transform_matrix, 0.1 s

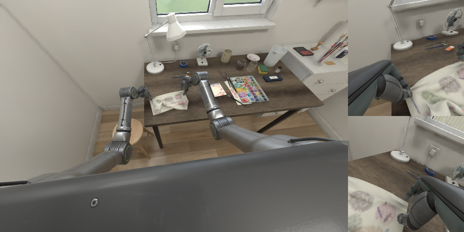R 765 -169 36, -3 21 -98, 99 13 0, 25, tips 18 25 148, 18 86 149, 7 52 86, -12 48 78, -25 47 70. L 731 94 31, 2 -41 -91, -100 -7 1, 0, tips 19 -46 149, 20 -61 149, 7 -54 74, -12 -51 66, -26 -50 60. Camera 124 -9 728, 51 -7 -86, -13 -99 0
right matrix: -0.124 0.992 -0.030 0.765 0.970 0.127 0.207 -0.169 0.209 -0.004 -0.978 0.036; gripper: 0.025; thumb: 0.018 0.025 0.148; index: 0.018 0.086 0.149; middle: 0.007 0.052 0.086; ring: -0.012 0.048 0.078; little: -0.025 0.047 0.070
left matrix: 0.069 -0.997 0.017 0.731 -0.911 -0.070 -0.407 0.094 0.407 0.012 -0.913 0.031; gripper: 0.000; thumb: 0.019 -0.046 0.149; index: 0.020 -0.061 0.149; middle: 0.007 -0.054 0.074; ring: -0.012 -0.051 0.066; little: -0.026 -0.050 0.060

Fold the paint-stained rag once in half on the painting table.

right matrix: -0.124 0.992 -0.032 0.765 0.970 0.128 0.207 -0.168 0.210 -0.005 -0.978 0.042; gripper: 0.026; index: 0.018 0.087 0.149; middle: 0.007 0.052 0.088; little: -0.025 0.047 0.071
left matrix: 0.068 -0.998 0.017 0.731 -0.911 -0.069 -0.406 0.094 0.407 0.012 -0.914 0.043; thumb: 0.020 -0.069 0.140; index: 0.024 -0.040 0.140; middle: 0.007 -0.054 0.073; ring: -0.012 -0.052 0.065
